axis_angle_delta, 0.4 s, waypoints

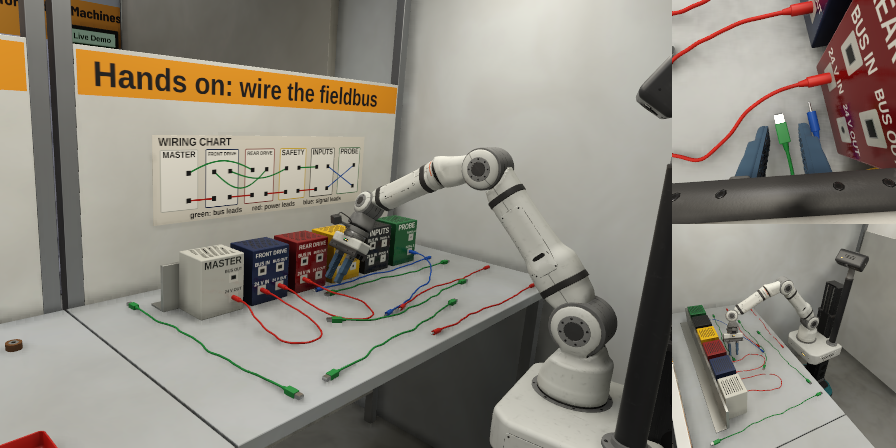R 697 55 54, 16 44 -88, 97 -23 7, 30. Base. Camera -142 1169 510, 59 -78 -21, -79 -61 6

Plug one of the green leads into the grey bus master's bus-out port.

position: 0.0 -0.3 -1.9; rotation: -0.02 -0.06 1.00 9.8
